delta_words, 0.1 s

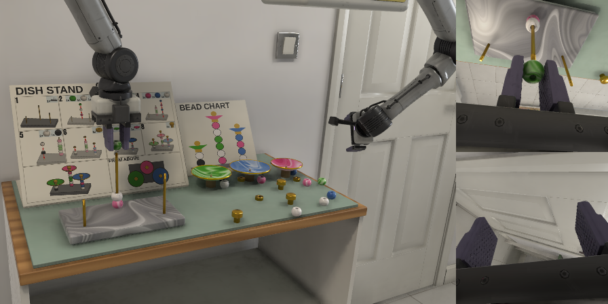R 433 379 1521, -12 47 87, -6 -88 46, 94. L -229 297 1000, 0 100 0, 88 0 47, 22. Base. Camera 1304, 2 29 96, 100 -5 0

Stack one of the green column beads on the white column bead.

R right 0 L right 1 down 18 tipaway 0 close 21 B500500500
